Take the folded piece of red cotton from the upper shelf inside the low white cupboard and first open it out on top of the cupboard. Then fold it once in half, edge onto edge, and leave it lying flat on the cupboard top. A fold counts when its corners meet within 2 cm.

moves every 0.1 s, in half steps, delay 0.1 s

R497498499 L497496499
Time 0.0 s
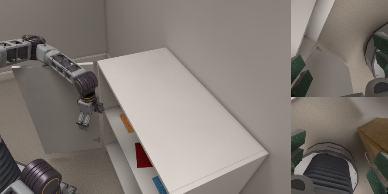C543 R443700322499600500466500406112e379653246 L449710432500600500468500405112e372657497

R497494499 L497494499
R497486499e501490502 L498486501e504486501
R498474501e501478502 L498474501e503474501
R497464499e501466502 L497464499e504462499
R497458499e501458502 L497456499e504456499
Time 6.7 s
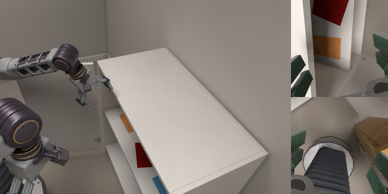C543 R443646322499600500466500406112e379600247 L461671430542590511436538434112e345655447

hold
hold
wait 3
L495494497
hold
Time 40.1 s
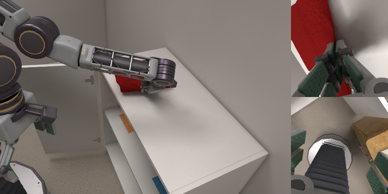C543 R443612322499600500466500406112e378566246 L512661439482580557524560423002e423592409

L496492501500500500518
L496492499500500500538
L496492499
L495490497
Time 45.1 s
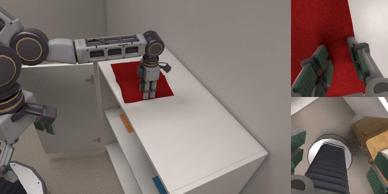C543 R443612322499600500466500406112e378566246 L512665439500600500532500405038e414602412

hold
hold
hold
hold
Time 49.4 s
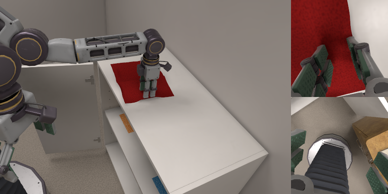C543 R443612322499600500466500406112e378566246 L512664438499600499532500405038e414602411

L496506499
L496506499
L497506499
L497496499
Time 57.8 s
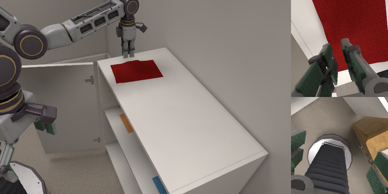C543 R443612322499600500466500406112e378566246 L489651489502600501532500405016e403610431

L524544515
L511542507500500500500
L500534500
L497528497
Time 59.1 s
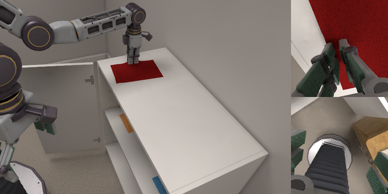C543 R443612322499600500466499406112e378566246 L494660492500600500532500405013e408605437

L458438474504500492500
L448446469503500491500
L440452465503500489523
L438452464504500488500
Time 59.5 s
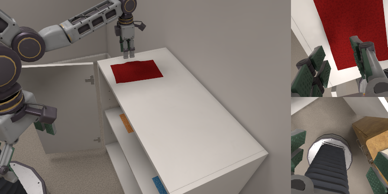C543 R443612322499600500466500406112e378566246 L486647486507600503532501405048e400612428

L434450460504500488533
L436452460504500488500
L439454463503500489519
L448462471501500491500
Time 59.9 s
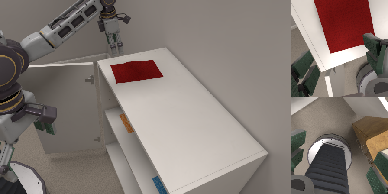C543 R443612322499600500466500406112e378566246 L473637478517598507532501405090e388620418

L459468478502500493500
L474480485
hold
L497496499500500500500
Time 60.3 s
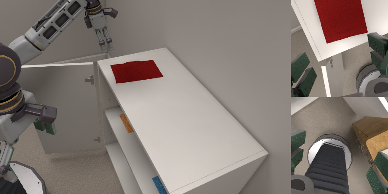C543 R443612322499600500466500406112e379566246 L464631473523597508532501405100e381622413

hold
hold
hold
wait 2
L497498499
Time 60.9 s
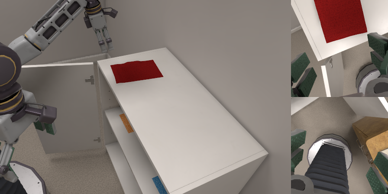C543 R443612322499600500466500406112e378566246 L464631473523597508532501405100e381622413

hold
hold
hold
hold
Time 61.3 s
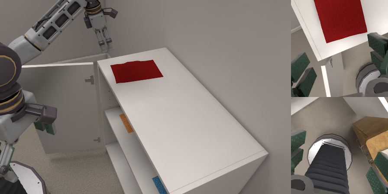C543 R443612322499600500466500406112e378566246 L464631473523597508532501405100e381622413

hold
hold
hold
hold
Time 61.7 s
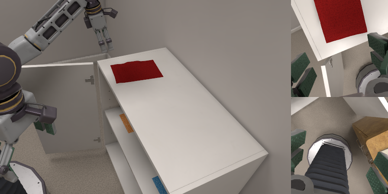C543 R443612322499600500466500406112e378566246 L464631473523597508532501405100e381622413

done
